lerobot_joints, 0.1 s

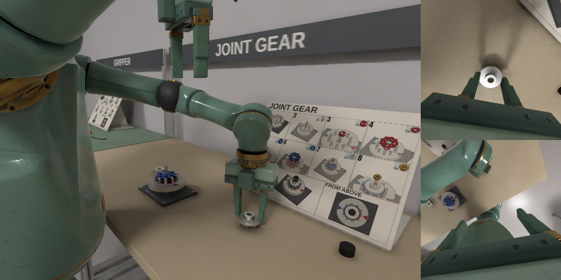R joints 131 35 -85 122 -92 117 -129, 312 -112 351, 0 0 -100, 0 -100 0, 110. L joints 84 -9 -95 65 -131 98 84, 461 -104 36, 0 0 -100, 63 -78 0, 46. Torso joints 333. Base. Camera 166 -532 338, 40 88 -24, 91 -41 0
{"right_j1.pos": 131.2, "right_j2.pos": 35.1, "right_j3.pos": -85.1, "right_j4.pos": 122.1, "right_j5.pos": -92.3, "right_j6.pos": 116.9, "right_j7.pos": -129.2, "right_grip.pos": 100, "left_j1.pos": 83.7, "left_j2.pos": -9.1, "left_j3.pos": -94.8, "left_j4.pos": 64.7, "left_j5.pos": -131.1, "left_j6.pos": 98.3, "left_j7.pos": 84.0, "left_grip.pos": 41, "t1.pos": 332.8, "forward.pos": 0.0, "left.pos": 0.0, "turn_left.pos": 0.0}

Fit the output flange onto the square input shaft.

{"right_j1.pos": 131.2, "right_j2.pos": 35.1, "right_j3.pos": -85.1, "right_j4.pos": 122.1, "right_j5.pos": -92.3, "right_j6.pos": 116.9, "right_j7.pos": -129.2, "right_grip.pos": 100, "left_j1.pos": 83.7, "left_j2.pos": -9.0, "left_j3.pos": -94.9, "left_j4.pos": 64.8, "left_j5.pos": -131.1, "left_j6.pos": 98.3, "left_j7.pos": 84.0, "left_grip.pos": 5, "t1.pos": 332.8, "forward.pos": 0.2, "left.pos": 0.2, "turn_left.pos": 0.0}
